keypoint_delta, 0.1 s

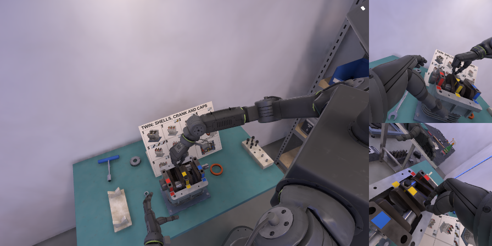R -53 753 481, 0 100 0, -85 0 -53, 1, tips 7 30 104, 15 51 106, 6 38 58, -8 34 52, -18 33 48. L -107 749 301, 51 36 78, 78 20 -59, 81, tips 12 25 95, 18 -104 95, 3 -104 96, -10 -104 93, -24 -101 75. Base. Camera 976, -3 72 70, 100 4 0

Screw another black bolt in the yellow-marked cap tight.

R500500501503500503496500498t506496500i498503499m500500500r500500499l500500500 L500500500t501501499i500500500m500499500l500500501 B500500500
